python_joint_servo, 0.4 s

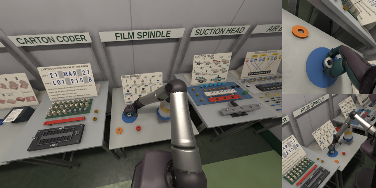R joints -14 65 28 89 32 18 -101, 437 383 18, 0 0 -100, -9 100 0, 33, tips 15 21 124, 24 69 125, 6 69 125, -10 43 56, -22 41 51. Torso joints 663. Base. Head 13 48. Camera 19 172 827, 65 15 -74, 22 -98 0
arm.servo_j([-0.245, 1.141, 0.489, 1.547, 0.553, 0.322, -1.764])
arm.gripper.move(0.033)
arm.move_thumb(0.015, 0.021, 0.124)
arm.move_index(0.024, 0.069, 0.125)
arm.move_middle(0.006, 0.069, 0.125)
arm.move_ring(-0.010, 0.043, 0.056)
arm.move_little(-0.022, 0.041, 0.051)
torso.move(0.663)
base.move(0.000, 0.000, 0.000)
head.move(0.224, 0.838)

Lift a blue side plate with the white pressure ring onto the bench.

arm.servo_j([-0.250, 1.064, 0.478, 1.578, 0.552, 0.355, -1.723])
arm.gripper.move(0.064)
arm.move_thumb(0.015, 0.007, 0.124)
arm.move_index(0.024, 0.087, 0.125)
arm.move_middle(0.006, 0.086, 0.125)
arm.move_ring(-0.010, 0.042, 0.059)
arm.move_little(-0.021, 0.040, 0.054)
head.move(0.222, 0.838)
